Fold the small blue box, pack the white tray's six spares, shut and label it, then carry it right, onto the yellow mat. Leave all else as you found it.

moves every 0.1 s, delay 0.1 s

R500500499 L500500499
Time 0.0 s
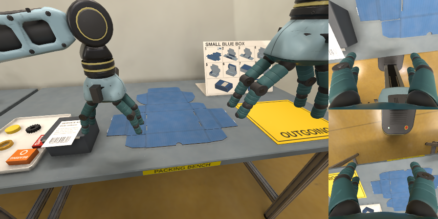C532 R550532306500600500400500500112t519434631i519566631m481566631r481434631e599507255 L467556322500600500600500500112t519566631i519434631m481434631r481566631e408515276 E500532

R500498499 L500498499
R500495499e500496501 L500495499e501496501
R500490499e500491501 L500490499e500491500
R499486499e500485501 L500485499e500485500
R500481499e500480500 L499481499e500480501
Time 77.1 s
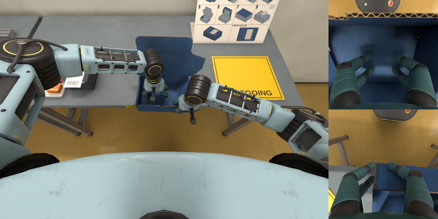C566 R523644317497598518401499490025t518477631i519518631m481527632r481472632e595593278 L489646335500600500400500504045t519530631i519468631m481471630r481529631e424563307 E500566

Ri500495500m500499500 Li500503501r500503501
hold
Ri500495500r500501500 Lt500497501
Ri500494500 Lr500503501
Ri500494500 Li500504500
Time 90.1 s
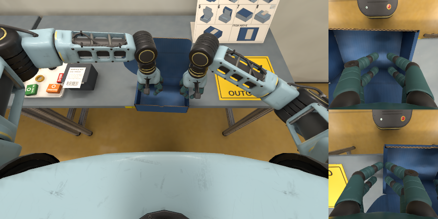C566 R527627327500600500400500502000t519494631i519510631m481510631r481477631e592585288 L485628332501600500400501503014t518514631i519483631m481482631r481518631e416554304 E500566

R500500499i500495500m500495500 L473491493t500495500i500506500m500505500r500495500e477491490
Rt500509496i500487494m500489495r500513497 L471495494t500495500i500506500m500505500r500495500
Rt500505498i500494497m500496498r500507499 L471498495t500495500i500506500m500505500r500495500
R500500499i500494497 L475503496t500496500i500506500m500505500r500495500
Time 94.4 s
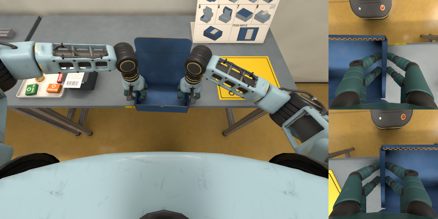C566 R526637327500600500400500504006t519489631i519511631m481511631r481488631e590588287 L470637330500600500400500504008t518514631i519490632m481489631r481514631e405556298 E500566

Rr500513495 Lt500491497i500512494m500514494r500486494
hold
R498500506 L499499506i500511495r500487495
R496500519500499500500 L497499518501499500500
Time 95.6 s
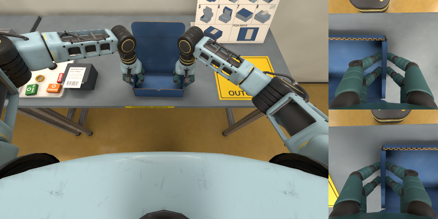C566 R521637350500600499400500501005t519490631i519510631m481510630r481489631e576584297 L466637351500600499400500502005t518512631i519491630m481491631r481512631e412557302 E500566

R494499527501499500500 L495499524
R496499519502499500500 L497499517
R498499511 L499499510
R499500505
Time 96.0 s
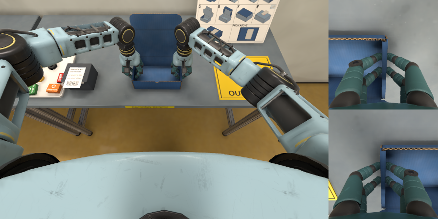C566 R519637360500600499400500500005t519490631i519510631m481510630r481489631e568580300 L464637360500600499400500500005t518512631i519491630m481491631r481512631e417558304 E500566

hold
hold
R500499499
R500499499500500500500
hold
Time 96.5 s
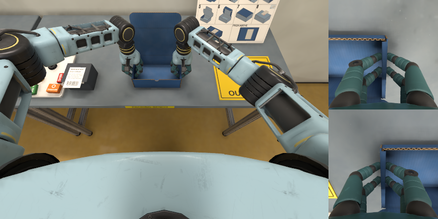C566 R519637361500600500400500500005t519489631i519510631m481510630r481489631e567579301 L463637362500600500400500500005t518512631i519491630m481492631r481512631e418558304 E500566

hold
Rt500506498i500490496m500491497r500510496 Lt500494498i500508497m500510496r500490496
Rt500502499i500497499m500497499r500503499 Lt500498499i500503499m500503499r500497499
Rt500499500i500501500m500501500r500499500 Lt500501500i500499500m500499500r500501500
Rt500497500i500503500m500503500r500497500 Lt500503500i500497500m500497500r500503500
Rt500495500i500505500m500505500r500495500 Lt500505500i500495500m500495500r500505500
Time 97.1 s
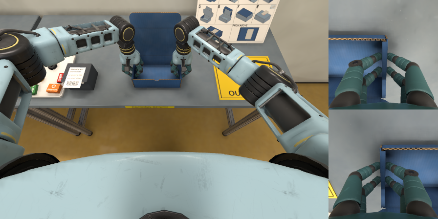C566 R519637361500600500400500500008t519488631i519511631m481511631r481487631e567579301 L464637362500600500400500500008t518514631i519490631m481490631r481514631e418558304 E500566

Rt500493500i500508500m500508500r500493500 Lt500506500i500492500m500491500r500506500
Ri500506500m500506500r500495500 Lt500504500r500504500
Rt500498500 Lt500501500r500501500
R501495499t500495500i500506500m500506500r500495500 L500495499t500503500i500493500m500494500r500504500
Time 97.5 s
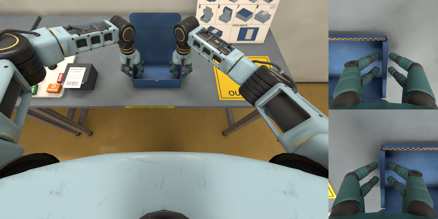C566 R519637361500600500400500500022t519481631i519518631m481518631r481481631e567579301 L464637362500600500400500500021t518520631i519483631m481482631r481519631e418558304 E500566

R501472499r500495500 L500473499
R501450499499502502500 L496450497500499500500t500505500i500493500m500494500r500506500
R504452496491512509500i500502500 L477449486500496500500t500513500i500486500m500486500r500513500e469475489
R509469493483524517500 L455463474500493500500t500512500e452477478
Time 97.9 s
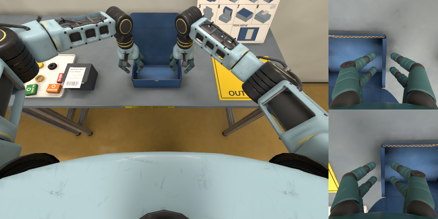C566 R519627361499600499400499501031t519476631i519523631m481523631r481477631e568577302 L463627361500600500400500500032t518524631i519476631m481476631r481524631e416555303 E500566

R517486487476533523500e516505495 L438480465499492500500
R524494481474536526500e528515486 L431490461499493500500
R534496472473537527500e541522475 L429495459499494500500
R544498464473538527500 L428497458499495500500
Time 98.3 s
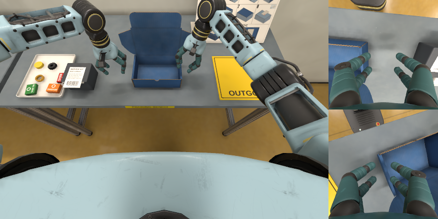C566 R524621357469593480411479540032t519476631i519524631m481524631r481476631e574578300 L443620351500600501400500492053t518535631i519465631m481465631r481534631e399548294 E500566

R554499456473538526500 L428498458499496500500
R560500450473537526500 L428498459499497500500
R564500446474534525500 L428499459498497501500
R565501444476532524500 L428499459498497501500
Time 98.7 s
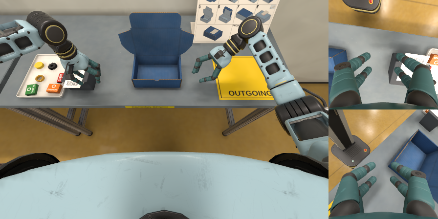C566 R540621343434571477445475580032t519476631i519524631m481524631r481476631e592589284 L419619338501600501401501487054t518535631i519465631m481465631r481534631e381548275 E500566

R565501443478529522500 L427500459499497501500
R563501443479527520500 L427500459499497501500
R558501447482523517500 L427500458499497501500
R551501453485520515500 L428500459499497501500
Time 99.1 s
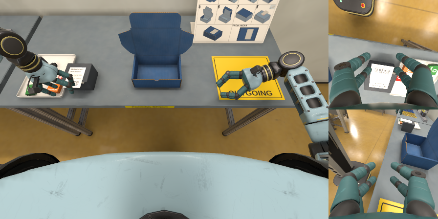C566 R561621325412547489481488597032t519476631i519524631m481524631r481476631e609592258 L395619325501600501401501484054t518535631i519465631m481465631r481534631e374549255 E500566

R539500464489514511500 L433500462
R527500475492509508500 L440501467499498501500
R515500486 L454501474
R506501493497502502500 L468500482
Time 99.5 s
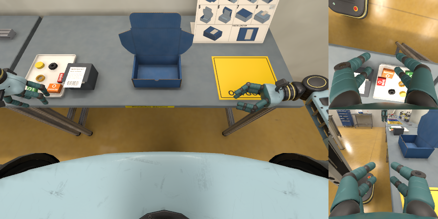C566 R574620314406535499499499600032t519476631i519524631m481524631r481476631e614589241 L373619313501600500402501481054t518535631i519465631m481465631r481534631e372550239 E500566

R502501497 L483500490
hold
L498500497
hold
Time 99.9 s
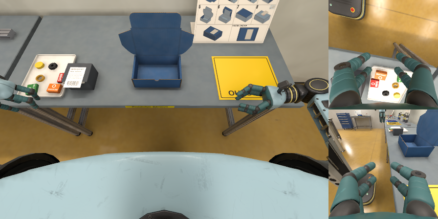C566 R575621313406534500500500600032t519476631i519524631m481524631r481476631e615588239 L367619310500600500402500481054t518535631i519465631m481465631r481534631e373549235 E500566

hold
L500499499
hold
hold
R501499498 L500498498
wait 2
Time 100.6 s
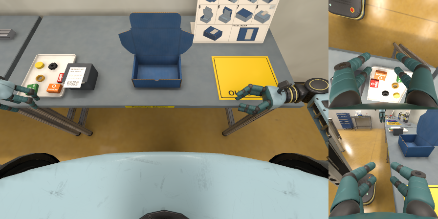C566 R575621313406534500500500600032t519476631i519524631m481524631r481476631e615588239 L367619310500600500402500481054t518535631i519465631m481465631r481534631e373549235 E500566

hold
hold
B503502500
B510509500
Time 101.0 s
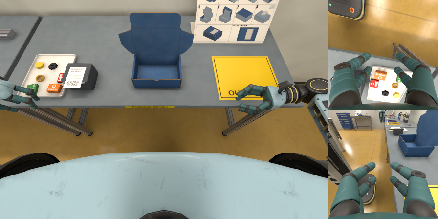C566 R575621313406534500500500600032t519476631i519524631m481524631r481476631e615588239 L367619309500600500402500481054t518535631i519465631m481465631r481534631e373549235 E500566

B520519500
B530528499
B538535499
B542539499
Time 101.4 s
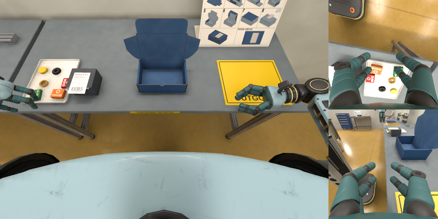C565 R574621313406534500500500600032t519476631i519524631m481524631r481476631e616588238 L366619310500600500402500481054t518535631i519465631m481465631r481534631e373549234 E500566

B542539500
B540537500
B535533499
B528526499
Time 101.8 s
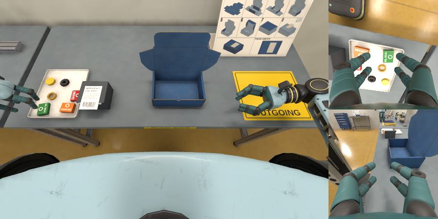C566 R575621313406534500500501600032t519476631i519524631m481524631r481476631e617588236 L367619309500600500402500481054t518535631i519465631m481465631r481534631e375549232 E500566

R502500497 B518516500
B508507500
hold
hold
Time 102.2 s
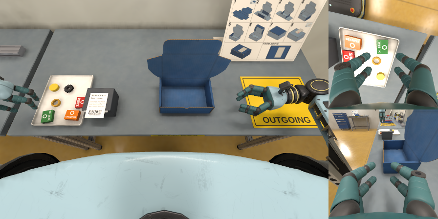C566 R576621312406534500500501600032t519476631i519524631m481524631r481476631e616588237 L368619309500600500402500481054t518535631i519465631m481465631r481534631e374549233 E500566

hold
hold
hold
hold
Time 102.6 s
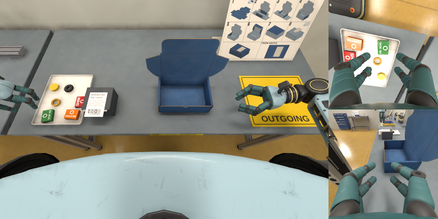C566 R575621313406534500500501600032t519476631i519524631m481524631r481476631e615588239 L367619310500600500402500481054t518535631i519465631m481465631r481534631e373549235 E500566

hold
hold
hold
hold
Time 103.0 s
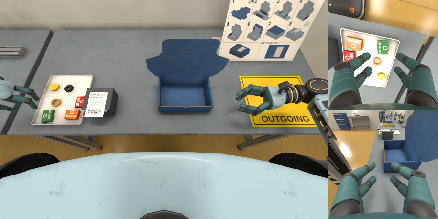C566 R575621313406534500500500600032t519476631i519524631m481524631r481476631e615588239 L367619309500600500402500481054t518535631i519465631m481465631r481534631e372549235 E500566

L500516498
L501533497500501500500
L501545496
L501549497
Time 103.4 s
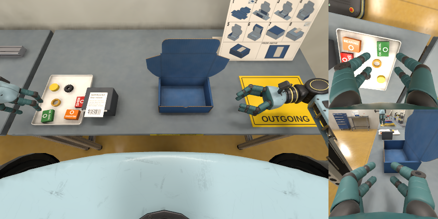C566 R575621313406534500500500600032t519476631i519524631m481524631r481476631e615588239 L367626309500600499402500481054t518535631i519465631m481465631r481534631e372549236 E500566

L501547498
L501543498
L500534498
L500523498t500494500i500506500m500506500r500494500
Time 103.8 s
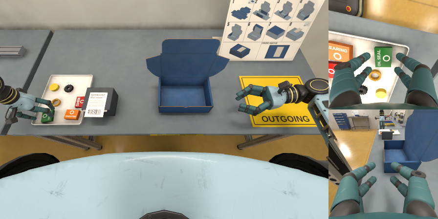C566 R575621313406534500500500600032t519476631i519524631m481524631r481476631e615588239 L367641309500600499402500482054t518535631i519465631m481465631r481534631e372550241 E500566

L500512498t500499500i500502500m500502500r500498500
L500505499t500494499i500509499m500509498r500491498
Lt500495500i500505500m500505500r500495500
Lm500505500r500495500
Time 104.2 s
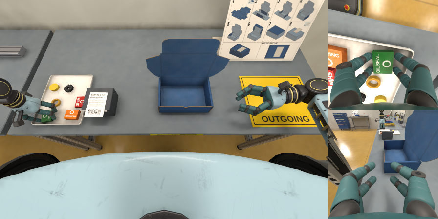C566 R575621313406534500500500600032t519476631i519524631m481524631r481476631e615588239 L367646309500600500402500482043t518530630i519470630m481470630r481529631e372551243 E500566

Lt500500501i500501500m500501500r500499500
Lt500495499i500509498m500509498r500491498
Lt500490497i500517496m500516496r500484496
L501495499t500487496i500520494m500520494r500480494
L506473500501501500500i500519495r500480494
L515450501
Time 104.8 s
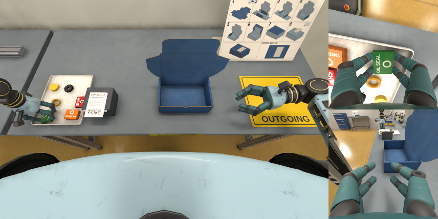C566 R575621313406534500500500600032t519476631i519524631m481524631r481476631e615588239 L367645308500600500402500482038t518527630i519473630m481473630r481527631e372551243 E500566

L535443503502502500500
L556450505502502500500
L572463507502503500500
L580473508
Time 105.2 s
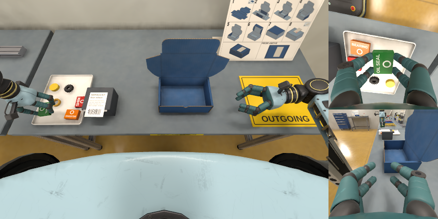C566 R575621313406534500500500600032t519476631i519524631m481524631r481476631e615588239 L380628310499600502401500484038t518527630i519473630m481473630r481527631e372549237 E500566

L584482509502503499500
L585488509
L586493508502503499500
L587496508502503499500e508504558
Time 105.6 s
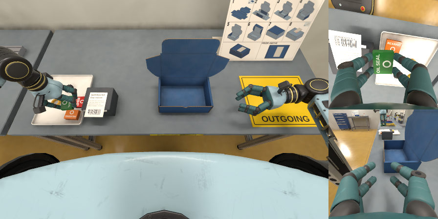C566 R575621313406534500500500600032t519476631i519524631m481524631r481476631e615588239 L407622314499600504401499486038t518527630i519473630m481473630r481527631e372549244 E500566

L587499508503503499500e515502565
L587499509503503500500
L586500508503503500500
L587500508
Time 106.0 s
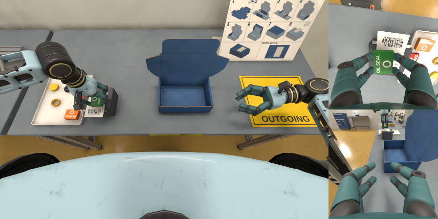C566 R575621313406534500500500600032t519476631i519524631m481524631r481476631e615588239 L436621317498600507401499490038t518527630i519473630m481473630r481527631e376550264 E500566

L587502507503503499500
L587504507e558506566
L588505508503503498500
L587505509503503499500
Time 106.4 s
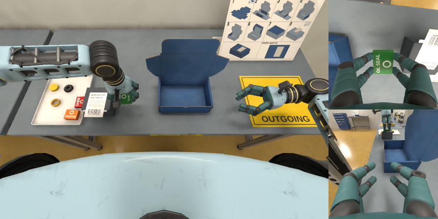C566 R575621313406534500500500600032t519476631i519524631m481524631r481476631e615588238 L465622320498600510400499492038t518527630i519473630m481472630r481527631e392552289 E500566

L587504511503503499500
L586503513503503499500
L586502515503503498500e582506525
L585501517504503498500
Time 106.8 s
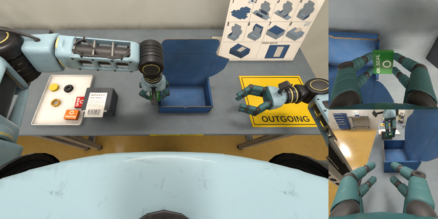C566 R575621313406534500500500600032t519476631i519524631m481524631r481476631e614588238 L494624325498599512400499495038t518527630i519473630m481472630r481527631e417556305 E500566

L584500519504503499500
L581500520504503499500
L570500518
L554499514503502498500
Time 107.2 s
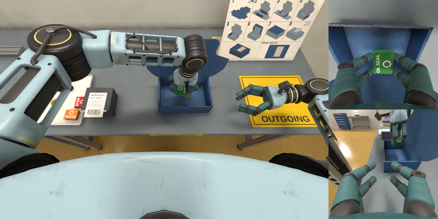C566 R575621313406534500500500600032t519476631i519524631m481524631r481476631e614588238 L521625332498599515400498498038t518527630i519473630m481472630r481527631e445557308 E500566

L532499508
hold
L504499501
hold
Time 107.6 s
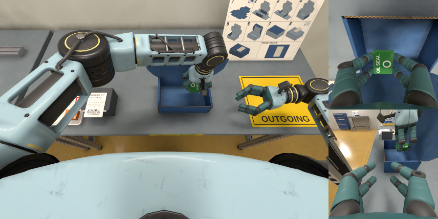C566 R574621313406534500500500600032t519476631i519524631m481524631r481476631e614588238 L532625335500599517400500500038t518527630i519473630m481473630r481527631e459559306 E500566

hold
hold
L499518508
L498536516
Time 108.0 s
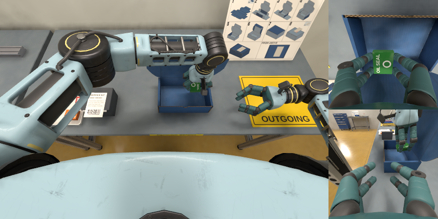C566 R575621313406534500500500600032t519476631i519524631m481524631r481476631e614588238 L532625335500599517400500500038t518527630i519473630m481472630r481527631e459559306 E500566

L497548515e515521491
L498547509
L498537502
L498526499501500500500t500492498i500515496m500515496r500486496
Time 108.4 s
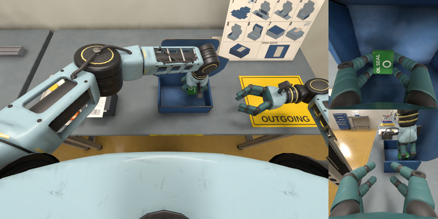C566 R574621313406534500500500600032t519476631i519524631m481524631r481476631e614588238 L532640340500599517400500500038t518527630i519473630m481473630r481527631e463565303 E500566

L499514498t500497499i500505499m500505499r500495499
L499506499t500501500i500499500m500499500r500501500
Lt500503500i500497500m500497500r500503500
Lt500505500i500495500m500495500r500505500
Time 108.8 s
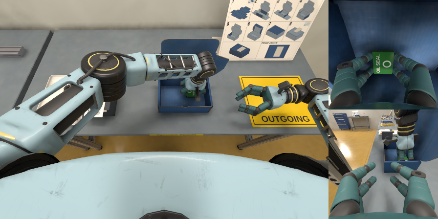C566 R574621313406534500500500600032t519476631i519524631m481524631r481476631e614588238 L532645340500599517400500500041t518529630i519471631m481471631r481528631e465568302 E500566

Lt500507500i500493500m500493500r500508500
Lr500506500
Lm500497500
L499495499t500499500i500501500m500501500r500499500
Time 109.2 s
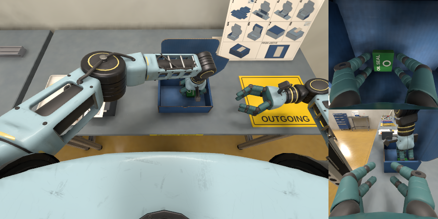C566 R574621313406534500500500600032t519476631i519524631m481524631r481476631e614588238 L532645340500599517400500500054t518535630i519465631m481465631r481535631e464568302 E500566

L498471498t500495501i500508500m500508500r500492500
L495446494t500498501i500503501m500502501r500498501
L482439478t500495500i500507500m500508500r500492500e465468518
L464448463500502500500t500501500i500498500m500498500r500502500
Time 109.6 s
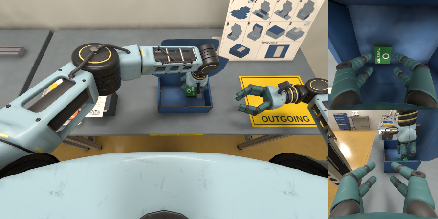C566 R574621313406534500500500600032t519476631i519524631m481524631r481476631e614588238 L531634339500598518400500500048t518532631i519469631m481468631r481531631e462565304 E500566

L441466464498510501500t500501500m500498500
L424481477497519502500
L414491489496525503500e415488497
L411496495496528504500e416488488
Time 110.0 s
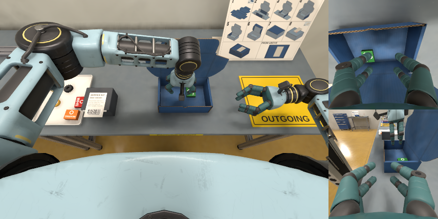C566 R574621313406534500500500600032t519476631i519524631m481524631r481476631e614588238 L512623330502599517401500513049t518533631i519467631m481468631r481533631e440556309 E500566

L410498496497529504500e419488479
L410498495497529504500e421489470
L410497491497529504500e424490461
L411498487496530504500e428490453
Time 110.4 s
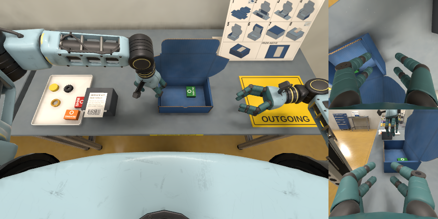C566 R575621312406534500500500600032t519476631i519524631m481524631r481476631e614588238 L483622328504599514411497545049t518533631i519467631m481467631r481533631e412553303 E500566

L411497483496530504500
L412498481496530504500
L412498480497530503500
L413499480497530503500
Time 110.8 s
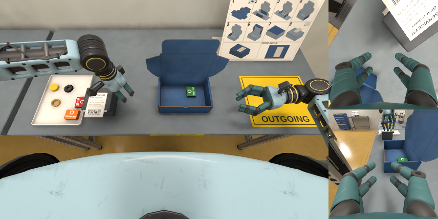C566 R575621313406534500500500600032t519476631i519524631m481524631r481476631e615588238 L454622324504600509432496573049t518533631i519467631m481467631r481533631e388550285 E500566

L412500480497530503500
L413500481497530504500
L413501481497530504500
L416501482497529504500
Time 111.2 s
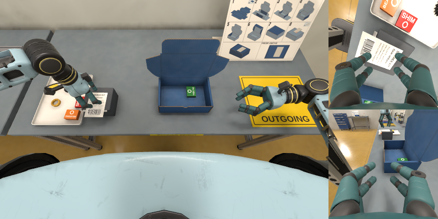C566 R575621313406534500500500600032t519476631i519524631m481524631r481476631e615588239 L425621318504600505461497592049t518533631i519467631m481467631r481533631e375550261 E500566

L422502483497527504500
L431503484498524503500
L442504487498520503500
L454505489498516502500e501502480
